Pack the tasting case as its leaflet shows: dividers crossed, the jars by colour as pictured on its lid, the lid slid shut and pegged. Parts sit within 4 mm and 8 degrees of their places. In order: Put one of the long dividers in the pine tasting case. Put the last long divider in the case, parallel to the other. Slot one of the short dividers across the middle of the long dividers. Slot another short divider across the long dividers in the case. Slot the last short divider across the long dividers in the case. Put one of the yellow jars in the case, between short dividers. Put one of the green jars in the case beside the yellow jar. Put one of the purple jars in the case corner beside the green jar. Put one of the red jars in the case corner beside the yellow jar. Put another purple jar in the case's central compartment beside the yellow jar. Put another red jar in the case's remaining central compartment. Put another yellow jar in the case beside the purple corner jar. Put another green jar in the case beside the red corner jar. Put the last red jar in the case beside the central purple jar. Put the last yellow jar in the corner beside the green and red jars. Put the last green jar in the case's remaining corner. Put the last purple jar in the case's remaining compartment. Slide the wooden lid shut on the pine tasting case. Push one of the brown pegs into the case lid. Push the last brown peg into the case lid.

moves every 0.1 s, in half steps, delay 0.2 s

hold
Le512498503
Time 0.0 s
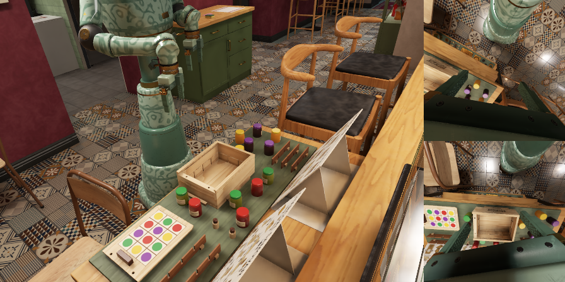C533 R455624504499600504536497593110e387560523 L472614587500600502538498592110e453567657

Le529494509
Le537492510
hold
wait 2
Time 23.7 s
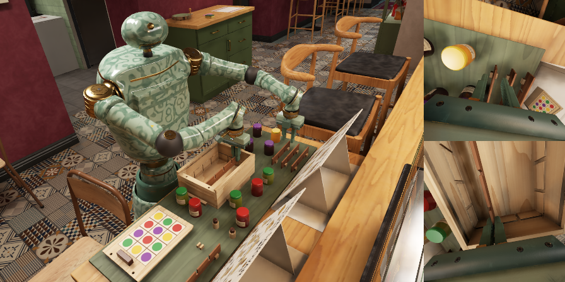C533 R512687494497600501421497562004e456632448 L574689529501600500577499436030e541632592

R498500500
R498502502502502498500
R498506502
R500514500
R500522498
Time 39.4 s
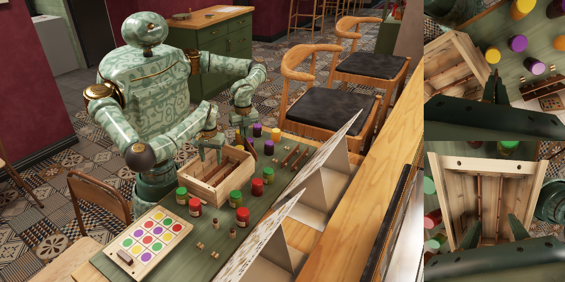C533 R485677476497600500406497535058e435627425 L520670506504600498597496523004e545619575

R445496410500472502500e408506465 L420492465498464502500
R445496410500472502500e406506471 L419494467498464500500
R446496412498472502500e409500477 L419496467498464500500
R449494419498474502500e417496485 L419498467498464502500
R454494430500476502500 L423502468498464502500
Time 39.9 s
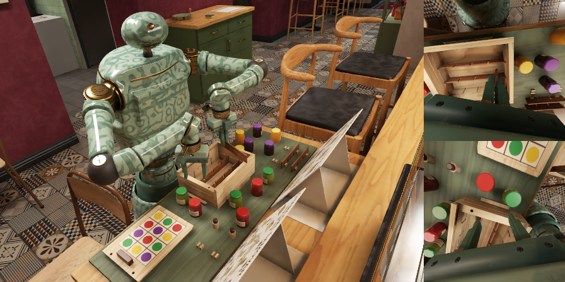C533 R471675452497600499400498509058e410628414 L498668497505600498584497554004e542613556

R467498447500482500500 L438508476498470502500
R479500465498488500500 L457512482498480500500e478506462
R489500483 L477514493498490502500
R495498495 L494512499
L502506500500498500500
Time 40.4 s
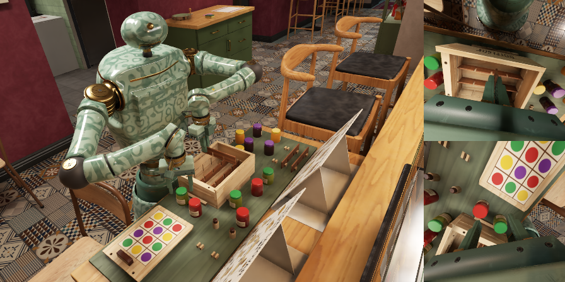C533 R460674435498600498401498489058e393627412 L481670489506600498565498576004e533610539

L500504500
hold
hold
hold
hold
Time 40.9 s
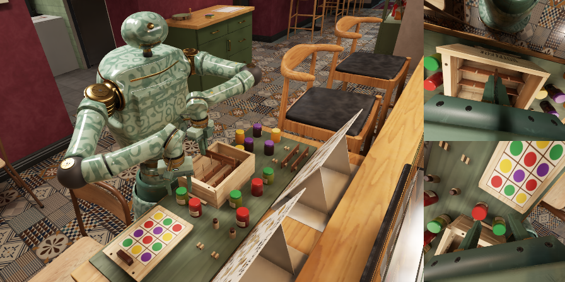C533 R460674434497600498401497489058e392627412 L480672489505600498564498577004e533612538

L502508502
L501518504500502500500
L497516505
L492510506
L495514505500500502500
L497522503503500505500
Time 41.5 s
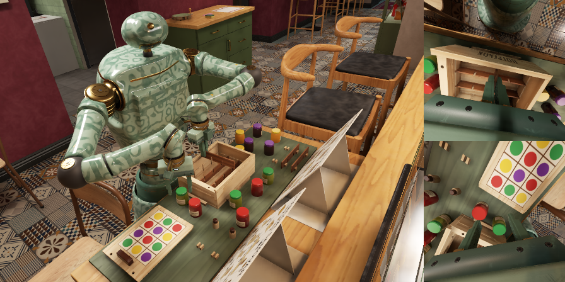C533 R460674434497600498401497489058e392627412 L480675490506600498564498577004e533614539

L498540502506502508500
L498552500506504508500
L498542500505502505500
L498522502502500502500
L498508502500498502500
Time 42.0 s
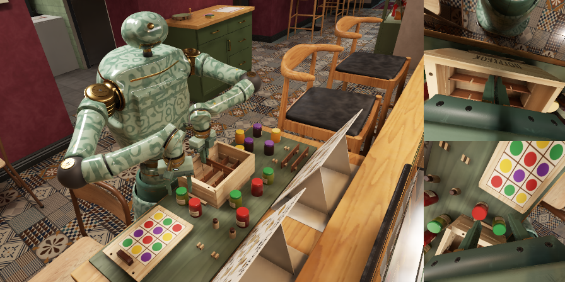C533 R460674434497600498401497489058e392627412 L479684490501600502566498575004e532620540

L500504502500496500500
L500504502502494500500
L500502502502494502500
L500502502500498500500e501510504
L500502502500502500500
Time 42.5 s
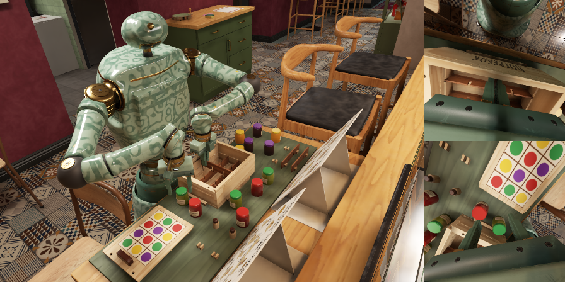C533 R460674434497600498401497489058e392627412 L479686490500600503563498577004e532623540

L500502502500504500500
L498504500
L500514502
L500524502
L500520502
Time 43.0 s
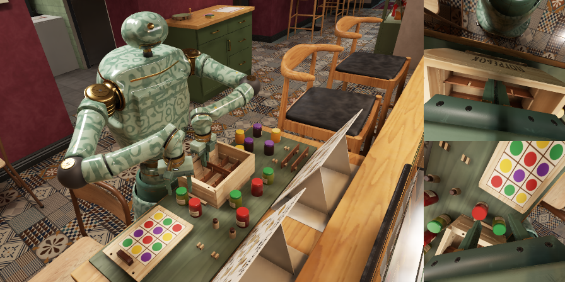C533 R460674434497600498401497489058e392627412 L480688490500600502564498576004e532625541

L498512500
L498506500
L497504497
L498508500
L500514502
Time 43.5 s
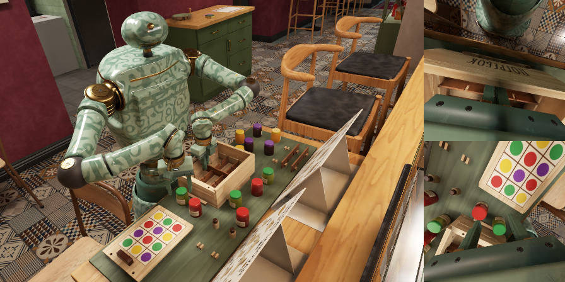C533 R460674434497600498401497489058e392627412 L479692490500600502564498576004e531628541

L500518502
L502516500
L500510500
hold
hold
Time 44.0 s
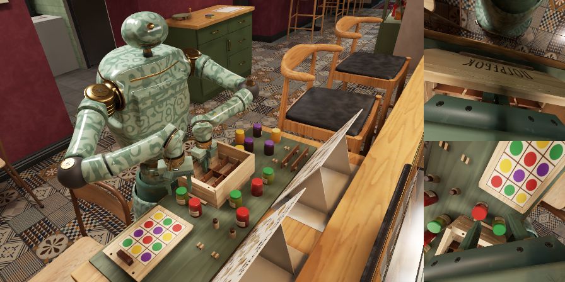C533 R460674434497600498401497489058e392627412 L480695490500600502565498576004e531630541

L500500500
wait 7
L500500500500500500516
hold
L500502502
hold
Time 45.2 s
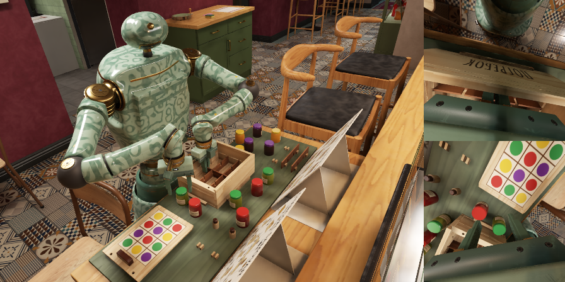C533 R460674434497600498401497489058e392627412 L480695490500600502564498576018e531630541

hold
L498498500
hold
L500496500
L500486500500500500510
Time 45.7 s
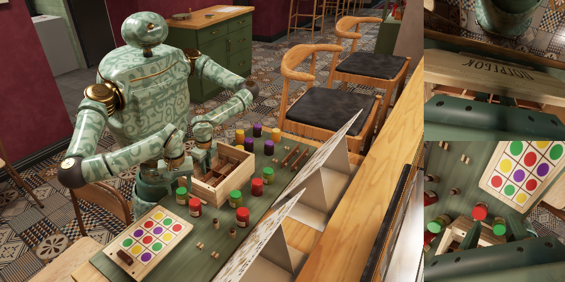C533 R460674434497600498401497489058e392627412 L480695490500600502565498576020e531630541

L500458500
L502432502500502500500
L513418507500512500500
L528420511500524500500
L555438519502532500500e530468542
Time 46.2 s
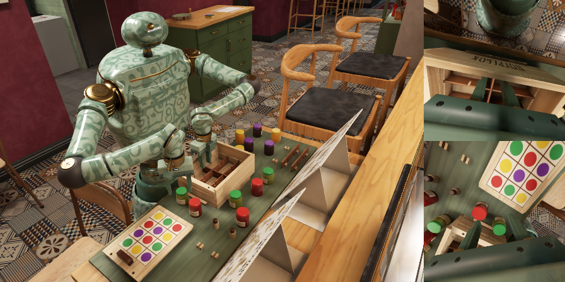C533 R460674434497600498401497489058e392627412 L480685490500600502566499575030e532624541

L576458525502536500500
L589476530500538500500
L591488531500538500500
L591496533502538500500
L593498531500538498500
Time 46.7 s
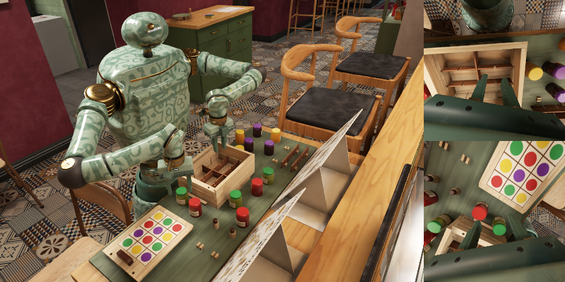C533 R460674434497600498401497489058e392627412 L500672497500600501587499549030e542617557

L592502529500538498500e510520564
L590506527500538498500
L590508529500538498500
L590512529500538500500
L592514529500538500500
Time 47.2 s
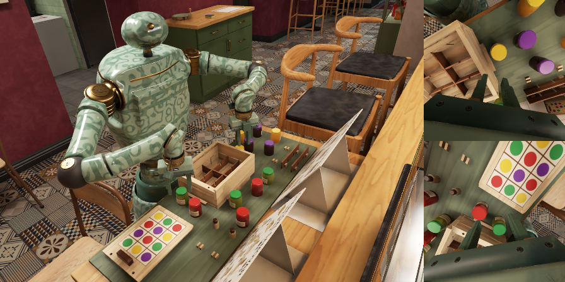C533 R460674434497600498401497489058e392627412 L525673504501600501599499515030e545621574

L590516529500536498500
L588518528498536498500
L588518528498538498500
L590520529500538498500
L590522529500538498500
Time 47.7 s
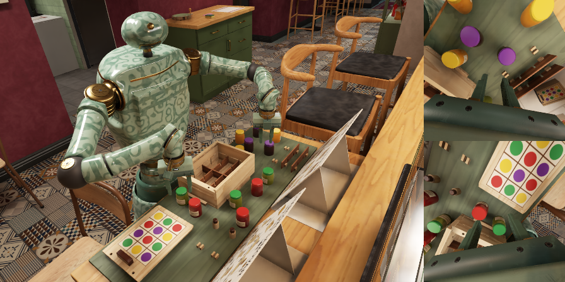C533 R460674434497600498401497489058e392627412 L547677511501600500599499484030e544625582

L588522526498538498500
L586524526498538498500
L583526525500536498500
L575528521500534498500
L556526515498526498500
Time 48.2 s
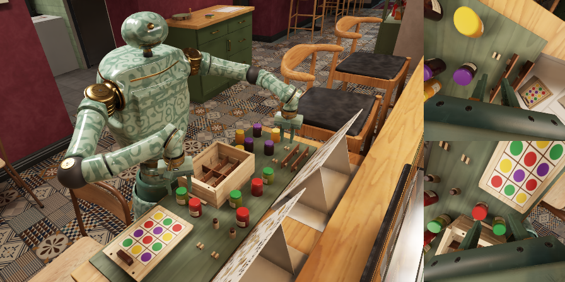C533 R460674434497600498401497489058e392627412 L574684520501600500585499448030e543630584

L537522510498518498500
L516512504498510498500
hold
hold
hold
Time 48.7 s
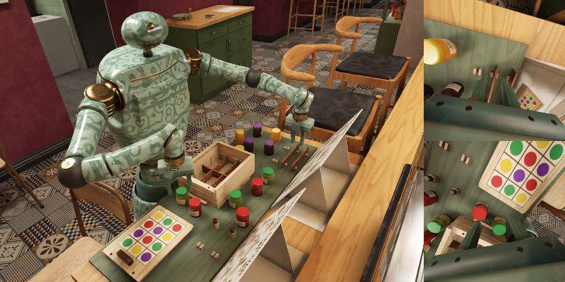C533 R460674434497600498401497489058e392627412 L583689522501600499577498436030e542632581

L500512500
L500526498
L500532500
L500530500
L500520500
